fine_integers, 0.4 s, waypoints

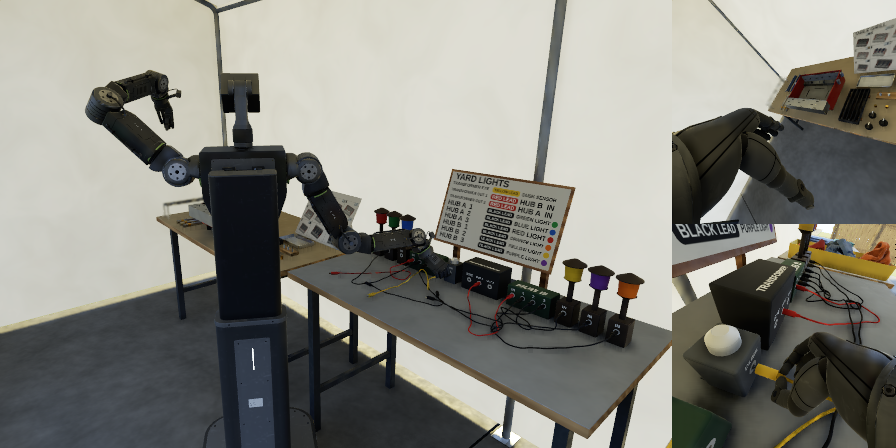R 124 -757 861, 32 -38 -87, -89 -43 -14, 0, tips 15 30 90, 16 45 92, 6 37 55, -8 34 50, -18 34 45. L 480 305 1435, 0 0 -100, -100 0 0, 81, tips 13 10 103, 18 -89 104, 3 -90 105, -11 -90 102, -24 -88 86. Base. Camera -1462 -54 1570, 95 -16 -28, -16 -99 0
12356,-75730,86139,24309,-15814,7357,0,1457,2996,9048,1597,4504,9174,551,3677,5508,-792,3405,5015,-1776,3356,4498,47960,30466,143468,22212,-22200,-7,8060,1266,1036,10330,1775,-8905,10425,335,-8955,10525,-1055,-9011,10210,-2365,-8789,8573,0,0,0

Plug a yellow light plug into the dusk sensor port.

12551,-76082,86150,24315,-15811,7357,42,1539,3490,8831,1677,4029,8928,551,3778,5369,-891,3505,4888,-1762,3398,4431,47946,30503,143465,22218,-22207,6,8060,1266,1036,10330,1775,-8905,10425,335,-8955,10525,-1056,-9011,10210,-2365,-8789,8573,8,1,1
